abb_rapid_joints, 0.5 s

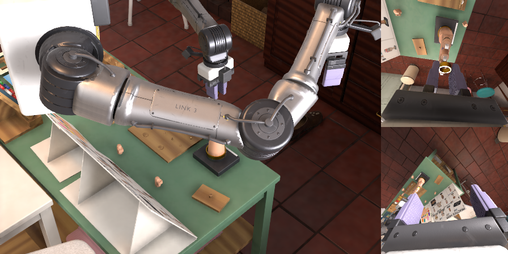R joints 75 21 -56 84 71 -115 54, 591 -122 560, 0 0 -100, 0 -100 0, 94. L joints 52 42 -82 117 56 -83 18, 396 146 289, 3 -5 -100, 84 55 -1, 22. Torso joints 622. Camera 157 -1083 1350, 9 71 -69, 99 -14 -2
T_ROB_R: MoveAbsJ [74.7,21.2,-56.2,83.7,70.9,-115.4,53.9], vmax, fine, tool0;
T_ROB_R: g_MoveTo 94.0;
T_ROB_L: MoveAbsJ [51.8,41.7,-82.3,117.0,56.0,-83.4,17.7], vmax, fine, tool0;
T_ROB_L: g_MoveTo 22.2;
Set_torso [622.4];

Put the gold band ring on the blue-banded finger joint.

T_ROB_L: MoveAbsJ [50.8,40.8,-82.6,115.4,54.8,-82.7,18.7], vmax, fine, tool0;
T_ROB_L: g_MoveTo 1.0;
